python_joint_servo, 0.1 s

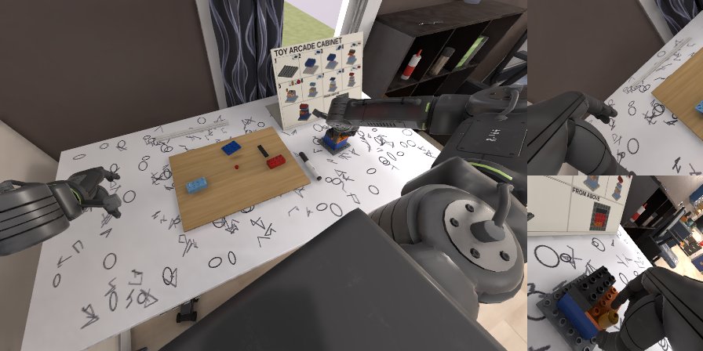R joints 100 87 -126 103 43 -74 111, 407 -567 776, 1 -5 -100, 20 -98 5, 18, tips 13 19 104, 13 62 105, 5 36 61, -9 34 52, -18 33 48. L joints 108 50 -115 133 41 -65 89, 478 121 904, 17 -3 -99, -97 17 -17, 81, tips 12 8 104, 20 -86 105, 5 -87 105, -9 -34 55, -18 -33 50. Torso joints 626. Base. Head -33 55. Camera 113 -41 1286, 48 -32 -82, -55 -84 0
right.servo_j([1.743, 1.512, -2.197, 1.796, 0.747, -1.300, 1.942])
right.gripper.move(0.018)
right.move_thumb(0.013, 0.019, 0.104)
right.move_index(0.013, 0.062, 0.105)
right.move_middle(0.005, 0.036, 0.061)
right.move_ring(-0.009, 0.034, 0.052)
right.move_little(-0.018, 0.033, 0.048)
left.servo_j([1.889, 0.871, -2.013, 2.330, 0.721, -1.140, 1.562])
left.gripper.move(0.081)
left.move_thumb(0.012, 0.008, 0.104)
left.move_index(0.020, -0.086, 0.105)
left.move_middle(0.005, -0.087, 0.105)
left.move_ring(-0.009, -0.034, 0.055)
left.move_little(-0.018, -0.033, 0.050)
torso.move(0.626)
base.move(0.000, 0.000, 0.000)
head.move(-0.578, 0.953)

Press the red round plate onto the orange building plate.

right.move_index(0.013, 0.061, 0.105)
right.move_middle(0.005, 0.037, 0.062)
right.move_ring(-0.009, 0.034, 0.055)
right.move_little(-0.017, 0.033, 0.050)
left.move_thumb(0.013, 0.008, 0.104)
left.move_index(0.020, -0.085, 0.105)
